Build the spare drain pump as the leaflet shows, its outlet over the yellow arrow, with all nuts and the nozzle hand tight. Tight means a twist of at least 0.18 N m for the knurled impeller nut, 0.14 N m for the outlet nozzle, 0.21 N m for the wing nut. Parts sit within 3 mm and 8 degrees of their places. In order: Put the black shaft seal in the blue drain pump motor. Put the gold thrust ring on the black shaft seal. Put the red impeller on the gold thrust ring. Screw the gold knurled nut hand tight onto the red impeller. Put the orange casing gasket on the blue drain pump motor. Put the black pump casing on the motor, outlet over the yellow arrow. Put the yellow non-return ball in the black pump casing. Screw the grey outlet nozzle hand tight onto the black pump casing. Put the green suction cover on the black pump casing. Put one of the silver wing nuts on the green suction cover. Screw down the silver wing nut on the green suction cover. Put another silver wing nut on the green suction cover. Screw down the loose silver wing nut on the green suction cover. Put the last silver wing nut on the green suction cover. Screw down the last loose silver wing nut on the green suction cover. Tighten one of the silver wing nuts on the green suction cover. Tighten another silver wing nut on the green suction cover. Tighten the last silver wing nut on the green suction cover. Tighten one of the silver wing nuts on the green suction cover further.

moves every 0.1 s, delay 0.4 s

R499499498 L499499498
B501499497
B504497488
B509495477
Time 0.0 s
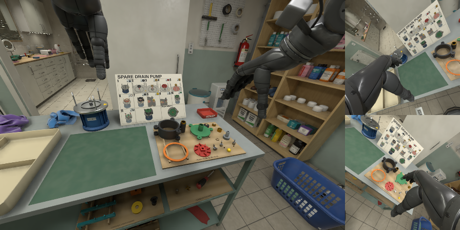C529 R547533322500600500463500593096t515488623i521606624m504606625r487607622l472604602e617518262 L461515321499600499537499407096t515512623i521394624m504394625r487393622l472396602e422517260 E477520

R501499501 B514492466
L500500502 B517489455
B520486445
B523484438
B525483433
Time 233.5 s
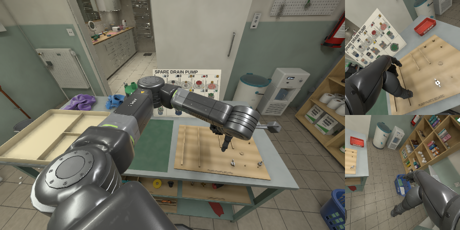C541 R623529229500600500572500569096t515488623i521606624m504606625r487607622l472604602e586505140 L552608326498600500486500401057t515502624i515404625m506457574r490460566l478461560e480559346 E545540

L504521497e507512496
L500510500
L499503500
hold
hold
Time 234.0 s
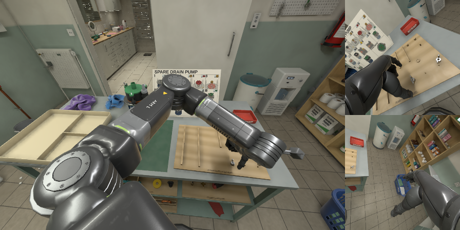C541 R623529229500600500572500569096t515488623i521606624m504606625r487607622l472604602e586505140 L565622317498600500484500401057t515502624i515404625m506457574r490460566l478461560e500556339 E545540

hold
hold
hold
hold
hold
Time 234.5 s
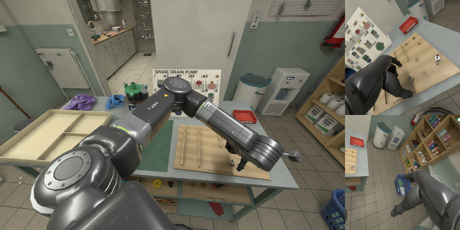C541 R623530229500600500572500569096t515488623i521606624m504606625r487607622l472604602e586505140 L566624316498600500484500401057t515502624i515404625m506457574r490460566l478461560e500558338 E545540

L498499501
L497499502
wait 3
L499505500t501495500i500507500
L499511500500499500500t501489500i500512500
L500513500t500488500i500513500
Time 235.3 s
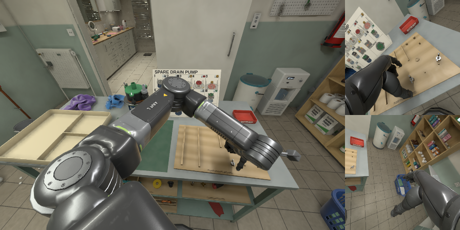C541 R623529229500600500572500569096t515488623i521606624m504606625r487607622l472604602e586505140 L565624317498600500484500401057t515502624i515404625m506457574r490460566l478461560e500558339 E545540

L500512501t500488500i500513500
L499512501t500489500i500506500
L498511501t500491500i500505500
L499510500t500498500i500503500
L499508500t500498500
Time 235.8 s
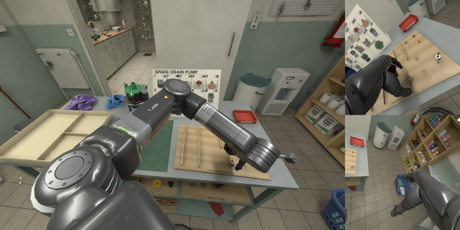C541 R623529229500600500572500569096t515488623i521606624m504606625r487607622l472604602e586505140 L565627317498600500484500401042t515493624i515415625m506457574r490460566l478461560e500560338 E545540

Li500503500l501500499
L500500501t500493499i500507499m500500498r500500498l501499498
Lt500499500i500501500m500500501r500501500l501500500
Li500498500m500500501
Lr500500501l500500501
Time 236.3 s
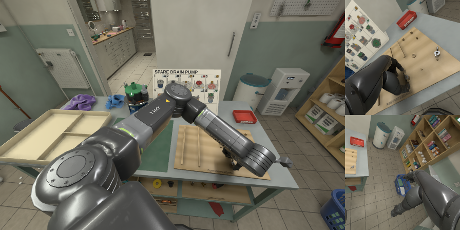C541 R623529229500600500572500569096t515488623i521606624m504606625r487607622l472604602e586505140 L565633317498600500484500401028t515483624i515424625m506457574r490460566l478461560e501564338 E545540

hold
hold
hold
hold
L499499499
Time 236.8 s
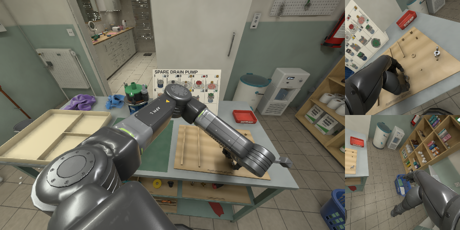C541 R623529229500600500572500569096t515488623i521606624m504606625r487607622l472604602e586505140 L565634317498600500484500401025t515481624i515425625m506457574r490460566l479461560e501564338 E545540

L500499499
hold
L500500500
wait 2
L499499500t500496500i500502500
Lt500494500i500508500
Li500510500
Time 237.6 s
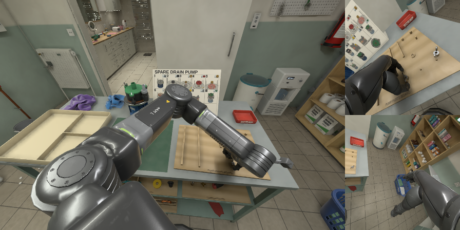C541 R623529229500600500572500569096t515488623i521606624m504606625r487607622l472604602e586505140 L566634316498600500485500401026t515481624i515425625m506457574r490460566l479461560e501564338 E545540

Lt500495500i500504500
Lt500496500i500501500
Lt500496499i500502499m500500499
Lt501494498i501508498m500500497r500500497l500500498
Lt501490497i502512497l501500497
Li501511498m500500497r500500497
Lm500500497r500500497l501499497
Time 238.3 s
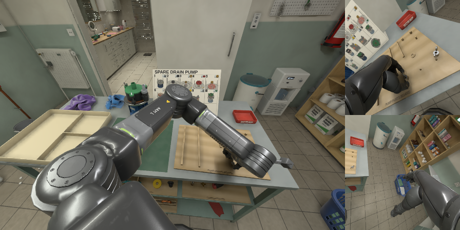C541 R623529229500600500572500569096t515488623i521606624m504606625r487607622l472604602e586505140 L566634316498600500484500401017t515476625i515431625m506457574r490460566l479461560e501564338 E545540

Lm500500497r500500497
Lm500500497r500500497l500500498
Lm500500497r500500497l500500498
hold
Lm500500497r500499497l500499498
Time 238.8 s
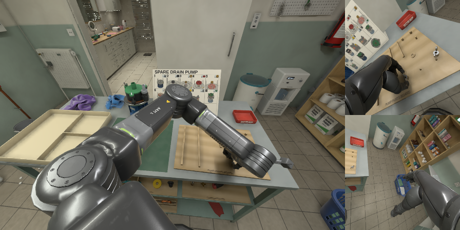C541 R623529229500600500572500569096t515488623i521606624m504606625r487607622l472604602e586505140 L566634316498600500484500401015t515475624i515432625m506457570r490460562l479460556e501564337 E545540

hold
hold
Lt500491498m500499498r500499499l500499499
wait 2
L498483501m500499499r499499499l500499499e499488502
L494468505500499500500e494480505
L483466515500495500500e481480511
L471474526500491500500e470487514
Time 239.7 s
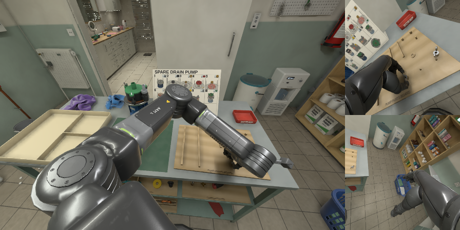C541 R623529229500600500572500569096t515488623i521606624m504606625r487607622l472604602e586505140 L566634316498600500484500401016t515475624i515432625m507456563r490459557l478459552e501564337 E545540

L464479534500489500500e463487515
L461482536500489500500
L461484536500489500500
L461485536500488500500
L462485536500488501500e459492506
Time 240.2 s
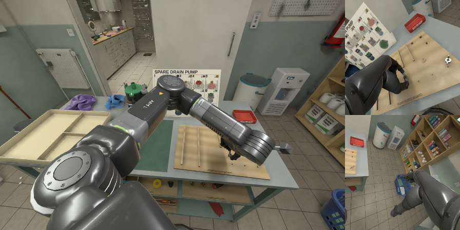C541 R623529229500600500572500569096t515488623i521606624m504606625r487607622l472604602e586505140 L557620324499600500493500400016t515475624i515432625m507455563r489458556l478458551e489555344 E545540

L463485535500489501500e461490503
L463485535500489500500e460493501
L462485536500488500500e460493499
L462485536500488500500
L462484537500489501500
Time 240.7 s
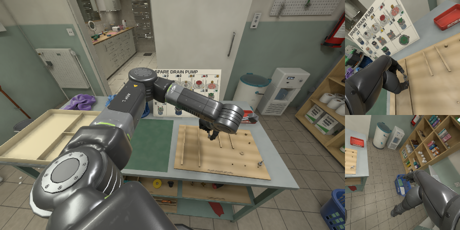C541 R623529229500600500572500569096t515488623i521606624m504606625r487607622l472604602e586505140 L539613342499600500513500401016t515475624i515432625m507455563r489458556l478458551e471552347 E545540

L463484537500489501500
L465483536501489500500
L465484535501489500500
L463485536500489500500
Re500501500 L463485536500488500500e479497493
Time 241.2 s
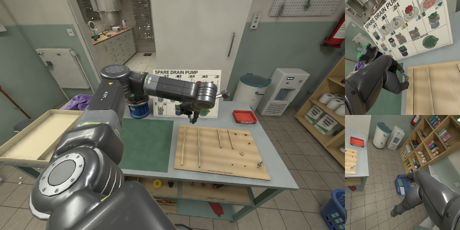C541 R624530229500600500572500569096t515488623i521606624m504606625r487607622l472604602e586506140 L517604364499600499535499406016t515475624i515432625m507455563r489458556l478458551e446549346 E545540

L465485534501488500500e484497494
L464484535501489501500e488497495
L464483536500489501500
L464484536500489500500
L464486536501489500500
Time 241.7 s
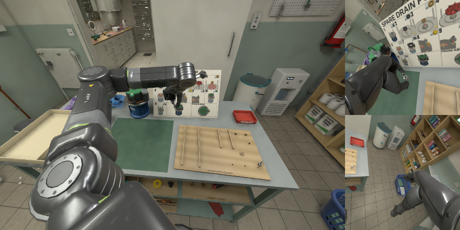C541 R623529229500600500572500569096t515488623i521606624m504606625r487607622l472604602e587506140 L500597381499600498552499415016t515475624i515432625m507455563r489458556l478458551e436549343 E545540

L464486535501489500500
L463484534501488500500
L464484533501488501500e507492502
L464485533501489501500
L466485533501489500500
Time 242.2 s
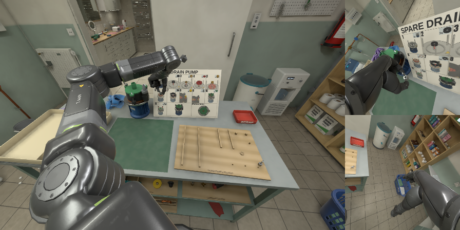C541 R623529229500600500572500569096t515488623i521606624m504606625r487607622l472604602e587505140 L480589401500600498569499427016t515475624i515432625m507455563r489458556l478458551e431548341 E545540

L470489529501490500500
L483501518501494501500
L494512507
L499510502
L500503499
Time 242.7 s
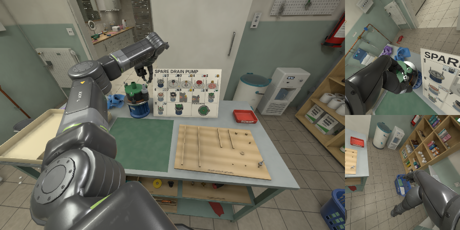C541 R623529229500600500572500569096t515488623i521606624m504606625r487607622l472604602e586505140 L459580421500600498584499446016t515475624i515432625m507455563r489458556l478458551e436544343 E545540

hold
hold
hold
hold
L501499500
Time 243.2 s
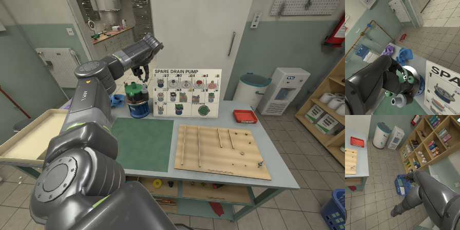C541 R623529229500600500572500569096t515488623i521606624m504606625r487607622l472604602e586505139 L455583424500600499586500449016t515475624i515432625m507455563r489458556l478458551e437545343 E545540

L502500500
L503501500502500502500
L504501500503500503500
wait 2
L500499499
hold
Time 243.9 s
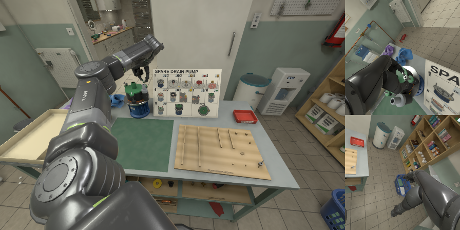C541 R623529229500600500572500569096t515488623i521606624m504606625r487607622l472604602e586505140 L456584424498600500586501448016t515475624i515432625m507455563r489458556l478458551e437545343 E545540

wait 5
L502498499
L502498498t500491498i502511497r500499500
hold
hold
hold
L501500500
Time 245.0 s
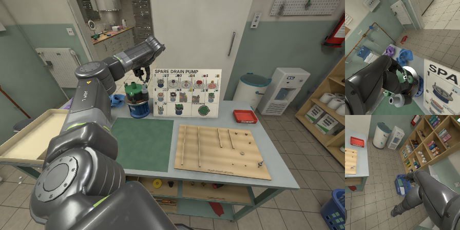C541 R623529229500600500572500569096t515488623i521606624m504606625r487607622l472604602e586505140 L456584424497600501586503449016t515475624i515432625m507455563r489458556l478458551e437545343 E545540

L501503500
L501504499
L501505499
L501505499
L500498499
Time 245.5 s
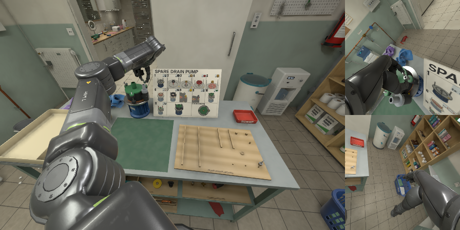C541 R623529229500600500572500569096t515488623i521606624m504606625r487607622l472604602e586505140 L456585424497600501586503449016t515475624i516433625m507455563r490457556l478458551e437546343 E545540

hold
Lt501490498
hold
hold
hold
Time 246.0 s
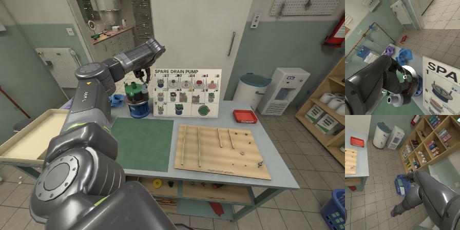C541 R623529229500600500572500569096t515488623i521606624m504606625r487607622l472604602e586505140 L456586424497600501586503448014t514474624i516435624m507455563r490457556l478458551e437546343 E545540

hold
L501500500
L502502500
L502503499
L501502499t502491498
L500502499
L501503499
L501503499
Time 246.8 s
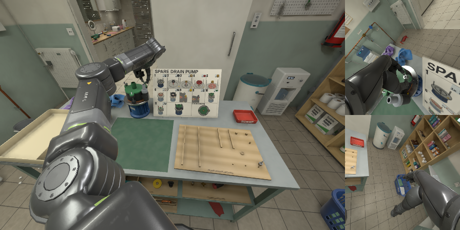C541 R623529229500600500572500569096t515488623i521606624m504606625r487607622l472604602e586505140 L457586424497600501586503449014t514474624i516435624m507455563r490457556l478458551e437546343 E545540

L502503500
hold
L501499500
hold
hold
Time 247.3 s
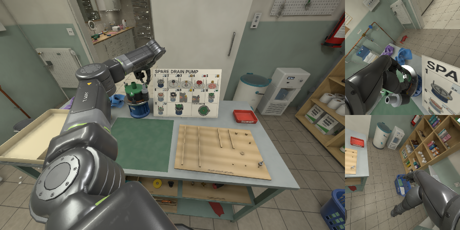C541 R623529229500600500572500569096t515488623i521606624m504606625r487607622l472604602e587505140 L457588424497600502586503449014t515473624i516433625m507455563r490457556l478458551e437547343 E545540

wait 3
Lt501492499
L502500499t501496500i501506499
Lt500500499i500500501
Lt500501500i500499500
Lt500502500i500499500
Lt500503500i500499499
Lt500504500i500498500
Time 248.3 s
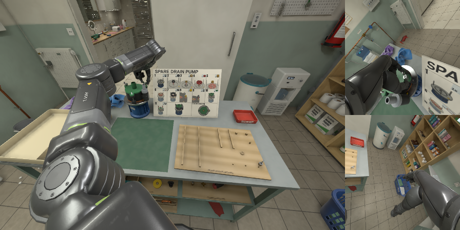C541 R623529229500600500572500569096t515488623i521606624m504606625r487607622l472604602e587505140 L457588424497600501586503449016t515474624i515431625m507455563r490457556l478458551e437547343 E545540

Lt500510500i500491499m500501505r500500503l500500502
Lt500515501i500485500m500501506r500500504l501502505
Lt500518501i500482500m500500506r500501504l501503506
Lt500518500i500484500m500500506r501504505l500502503
Lm500501505r500503504l500500502
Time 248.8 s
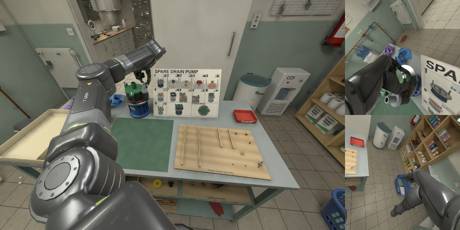C541 R623529229500600500572500569096t515488623i521606624m504606625r487607622l472604602e586505140 L457588424497600501586503448021t515477624i515428625m507455563r490457556l478458551e437547343 E545540

Lm500501504r500502503l500500502
Lr500500502
Lm500500501
L504499500499500499500r500499501l501500501
L510498500497500498500r500499501
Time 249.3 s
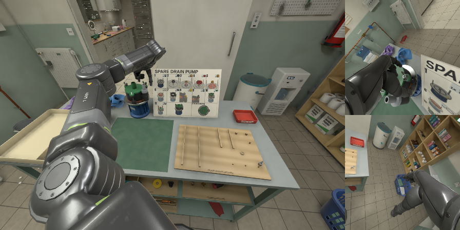C541 R623529229500600500572500569096t515488623i521606624m504606625r487607622l472604602e586505140 L457588424497600501586503448054t515500624i515405625m507456572r490460563l478460556e437547343 E545540

L520500501497500498500
L528504501499500499500r500500501l500501501
L529504497
L522502490
L514500485
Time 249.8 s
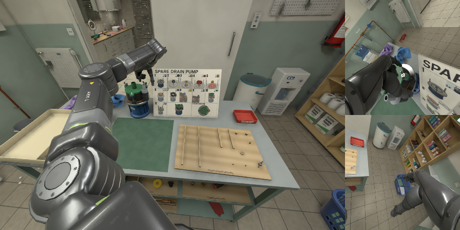C541 R623529229500600500572500569096t515488623i521606624m504606625r487607622l472604602e587505140 L460588424499600499586500448057t515502624i515404625m507457574r490460565l479460559e439547344 E545540

L507498484
L502498485
L497499485
L493499488
L489500490
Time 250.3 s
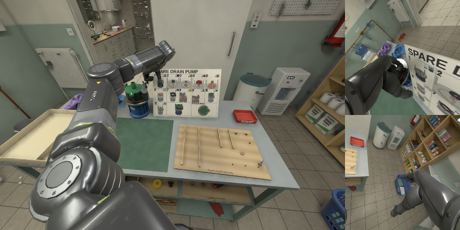C541 R623529229500600500572500569096t515488623i521606624m504606625r487607622l472604602e586505139 L471590420499600499586500448057t515502624i515404625m507457574r490460566l478461560e443547345 E545540

L486500495i497501500
L485499501i497499500
L486499506
L489500511i498496499
L494500514i499494499
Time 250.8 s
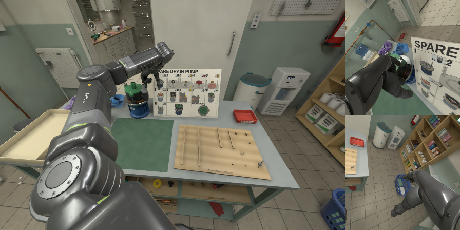C541 R623529229500600500572500569096t515488623i521606624m504606625r487607622l472604602e586505139 L467590414499600499585500448056t515502624i516406626m507457574r490460566l478461560e435548343 E545540

L500501516i500492499
L507501514i502492499
Re500500500 L513500510e516495504
L516499505i504498500
L517498499i504501500
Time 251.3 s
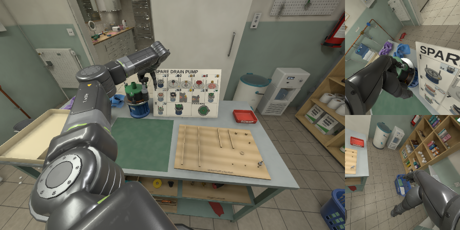C541 R623529229500600500572500569096t515488623i521606624m504606625r487607622l472604602e587505140 L464590420499600498586500449056t515502624i512405625m507457574r490460566l478461560e438548344 E545540

L515499492i503504501
L511499488i502506501
L505499486i501508502
L499498485i499509502
L493498487i499509502
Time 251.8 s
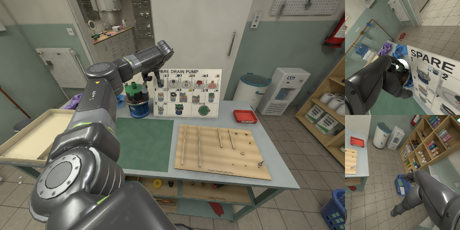C541 R623529229500600500572500569096t515488623i521606624m504606625r487607622l472604602e587505139 L469590421499600498586500449060t515502624i515397624m507457574r490460566l478461560e443547345 E545540

L488499490i498507501
L485500496
L485500502i497500500
L488500508i497498500
L491500512i497495499
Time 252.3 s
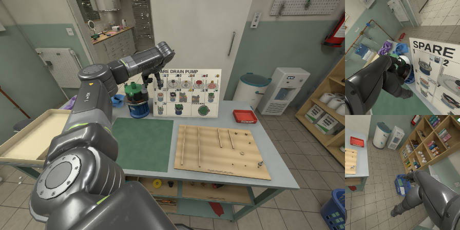C541 R623529229500600500572500569096t515488623i521606624m504606625r487607622l472604602e586505139 L469590414499600499585500448056t515502624i518406626m507457574r490460566l478461560e438548344 E545540

L496500515i498493499
L501501516i499489498
L508501515i501487498
L514501512i502492498
L516500506i504497500
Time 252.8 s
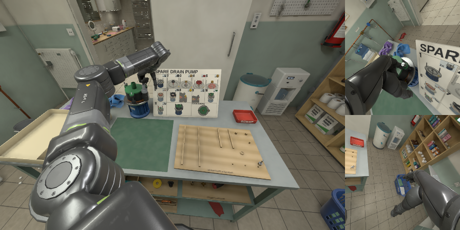C541 R623529229500600500572500569096t515488623i521606624m504606625r487607622l472604602e586505140 L463590417499600498586500448052t515502624i513414627m507457574r490460566l478461560e435548343 E545540

L517499498i505500501
L515498492i504503502
L511498487i503506502e495497498
L504498485i501509502
L498499485i499510502
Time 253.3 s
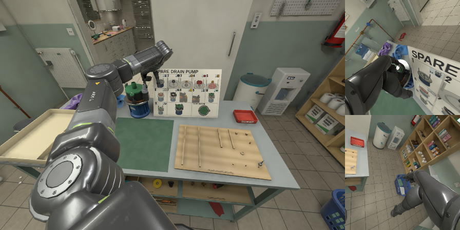C541 R623529229500600500572500569096t515488623i521606624m504606625r487607622l472604602e587505139 L468590422499600498586500449060t515502624i513397623m507457574r490460566l478461560e443548345 E545540

L492500487i499509502
L488499491i499507501
L485499497
L485499503i498500499
L487499508i498497499
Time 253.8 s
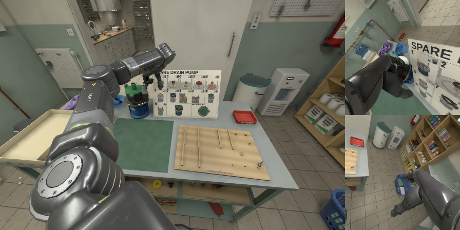C541 R624530229500600500572500569096t515488623i521606624m504606625r487607622l472604602e587506139 L470591416499600499585500448057t515502624i518403626m507457574r490460566l478461560e439548344 E545540

L490500512i497494499
L496500515i497490499
L501501517i498485498
L507501515i501483498
L513501513i501482497
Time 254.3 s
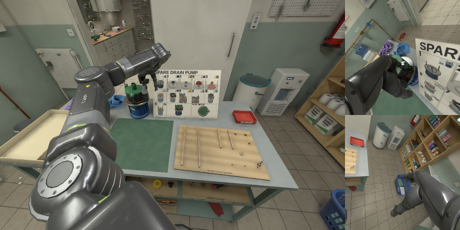C541 R624530229500600500572500569096t515488623i521606624m504606625r487607622l472604602e586506140 L464591416499600498585499448051t515502624i516415626m507457574r490460566l478461560e435549343 E545540

L517501507i503489498
L517500500i505497500
L515498493i506503502
L511498488i505509503
L508498488i503514504
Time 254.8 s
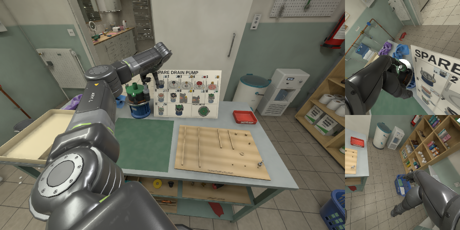C541 R624530229500600500572500569096t515488623i521606624m504606625r487607622l472604602e587506140 L467591422499600498586500450061t515502624i511397623m507457574r490460566l478461560e442549345 E545540

L506498492i500520506
Li498525507
Li496528507
Li494527505
Li496515501
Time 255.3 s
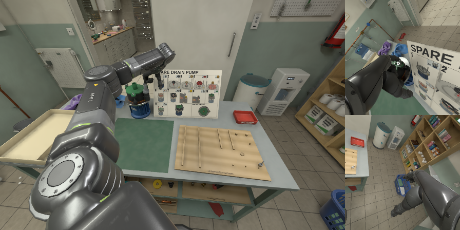C541 R624530229500600499572500569096t515488623i521606624m504606625r487607622l472604602e587506139 L471592418499600499586500448066t515502624i521385620m507457574r490460566l478461560e442549344 E545540

Li497498499
L497500504i498490499
L495499509i499489499
Re500501500 L495489509i500491499e504493500
L496474505i500488498e504487499
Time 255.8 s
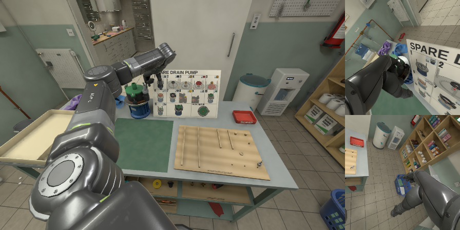C541 R624530229500600500572500569096t515488623i521606624m504606625r487607622l472604602e586506140 L471591417499600498586500448051t515502624i517417627m507457574r490460566l478461560e441549345 E545540

L506472493501504500500i500486497
L522484479500512500500i499486497
L535498470500517500500i500498500
L542507468500518500500i500503501
L543511468500518500500
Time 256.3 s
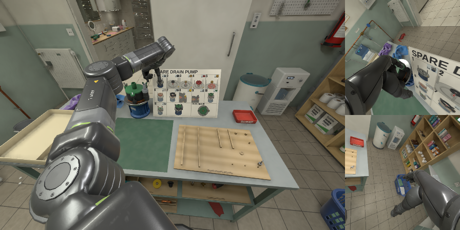C541 R623529229500600500572500569096t515488623i521606624m504606625r487607622l472604602e586505139 L470584419499600498585500448055t515502624i515407626m507457574r490460566l478461560e442545345 E545540

L545512466499519500500e501500500
L543513466499518500500i500501500
L542514466500519499500
L540514466500518499500
L539513465499518500500
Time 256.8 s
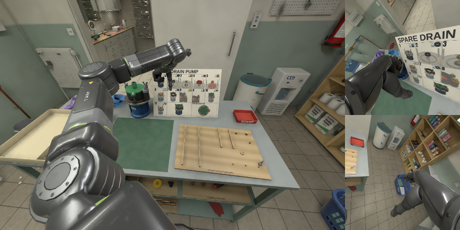C541 R623529229500600500572500569096t515488623i521606624m504606625r487607622l472604602e586505140 L490585404499600499565500424057t515502624i515403625m507457574r490460566l478461560e439546344 E545540

L541513465499518500500e515501503
L542514466499519500500e518500504
L542513468500518500500e519500504
L542513469500518499500e523502504
L541513469499518499500e523502504
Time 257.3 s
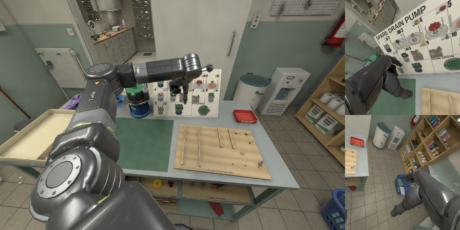C541 R623529229500600500572500569096t515488623i521606624m504606625r487607622l472604602e586505140 L512593385498600499536500407057t515502624i515404625m507457574r490460566l478461560e442547345 E545540

Re500500500 L540513468499518500500
L541513467500519500500e528504502
L540512467500519499500e528507501
L540517466500518500500e531510500
L541513467500518499500e531507499
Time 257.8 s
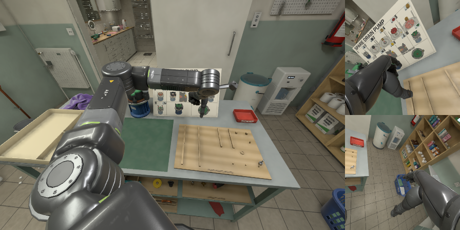C541 R623528229500600500572500569096t515488623i521606624m504606625r487607622l472604602e586504140 L534600367498600499502499400057t515502624i515404625m507457574r490460566l478461560e454546347 E545540

L541513467500518499500e533506497
L541513466500518500500e535505495
L541512466500518500500e535506493
L540514466499519499500e533508492
L540514467499519499500e531509491
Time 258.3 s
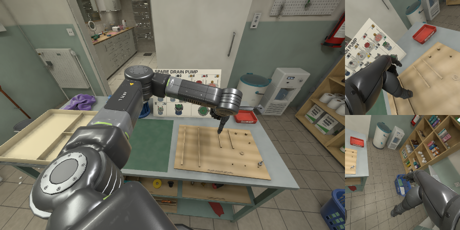C541 R623529229500600500572500569096t515488623i521606624m504606625r487607622l472604602e586505140 L556608349498600500468500405057t515502624i515404625m507457574r490460566l478461560e470550347 E545540

L540514468500518499500e532509489
L540514468500518499500e533509487
L539514469500518499500e533509485
L533511474500515499500
L524507480500511499500
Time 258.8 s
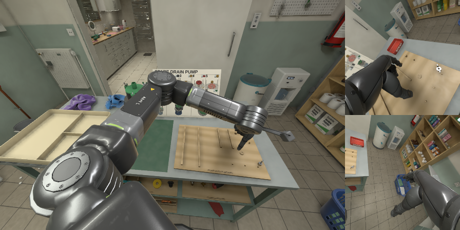C541 R623529229500600500572500569096t515488623i521606624m504606625r487607622l472604602e586505140 L578616330498600500438499422057t515502624i515404625m507457574r490460566l478461560e489554343 E545540

L513503488500507499500
L504500496
hold
hold
L499499500
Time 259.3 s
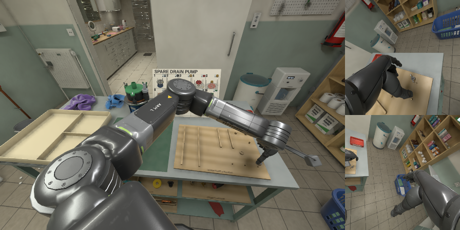C541 R623529229500600500572500569096t515488623i521606624m504606625r487607622l472604602e586505140 L595622316498600501419499441057t515502624i515404625m507457574r490460566l478461560e504559336 E545540

hold
hold
hold
hold
hold
hold
